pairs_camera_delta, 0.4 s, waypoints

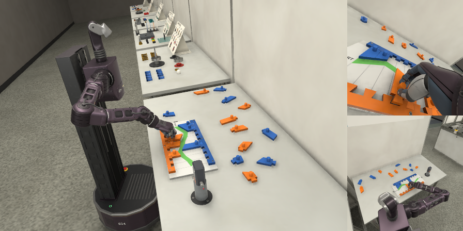R -19 103 1363, 23 76 61, 97 -14 -19, 9, tips 13 28 104, 20 51 106, 6 49 105, -8 35 48, -18 32 45. Base. Camera 773, -13 -87 -47

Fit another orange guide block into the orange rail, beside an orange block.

position x=+1 y=+2 z=+2 grip=-9 thumb thumb_x=+1 thumb_y=+9 thumb_z=-2 index index_x=-1 index_y=-6 index_z=-2 middle middle_x=+0 middle_y=-4 middle_z=-2 ring ring_x=+0 ring_y=-1 ring_z=+0 little little_x=+1 little_y=+0 little_z=+0
